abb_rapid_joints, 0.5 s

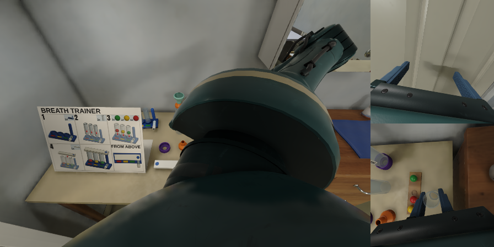R joints 69 116 -126 110 -151 26 92, 151 -613 76, 25 -34 -91, -80 -60 0, 30. L joints 4 61 69 141 -118 91 25, 318 465 610, 96 27 -7, 27 -96 0, 110. Torso joints 505. Base. Head -65 46. Camera 64 -73 634, 30 -63 -72, -90 -43 0
T_ROB_R: MoveAbsJ [68.8,116.1,-126.4,109.8,-150.5,26.1,92.1], vmax, fine, tool0;
T_ROB_R: g_MoveTo 30.4;
T_ROB_L: MoveAbsJ [4.5,60.6,69.2,141.3,-117.6,91.4,24.8], vmax, fine, tool0;
T_ROB_L: g_MoveTo 110.0;
Set_torso [505.0];
Set_base [0.0,0.0,0.0];
Set_head [-64.6,45.8];

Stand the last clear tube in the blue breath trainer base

T_ROB_R: MoveAbsJ [55.6,120.2,-100.2,120.9,-130.9,34.4,76.4], vmax, fine, tool0;
T_ROB_R: g_MoveTo 0.3;
T_ROB_L: MoveAbsJ [4.5,60.6,69.2,141.3,-117.6,91.5,24.8], vmax, fine, tool0;
Set_base [-0.1,0.0,0.0];
